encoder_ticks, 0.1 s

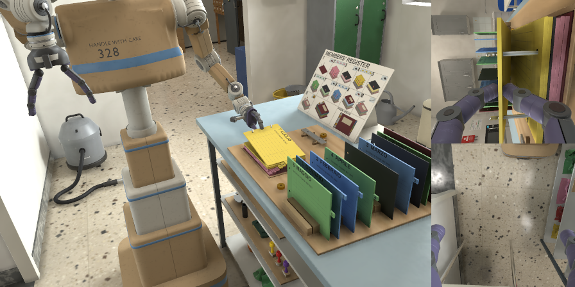R joints 126 7 -126 60 -84 46 44, 469 -217 393, 0 0 -100, 0 100 0, 126, tips 0 -74 146, 0 74 147. L joints -39 14 21 84 -18 40 13, 270 430 76, 99 -8 -9, -9 -2 -100, 1, tips 0 7 145, 0 -11 147. Torso joints 652. Base. Camera 1413 -106 679, -85 26 -46, 34 94 -10
3483,2128,612,2735,1096,2567,2551,126,0,-74,146,0,74,147,1600,2213,2290,3008,1841,2502,2197,1,0,7,145,0,-11,147,652,0,0,2048

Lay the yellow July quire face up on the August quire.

3483,2128,612,2735,1096,2567,2551,126,0,-74,146,0,74,147,1563,2221,2305,3118,1830,2323,2237,4,0,9,145,0,-11,147,652,0,0,2048
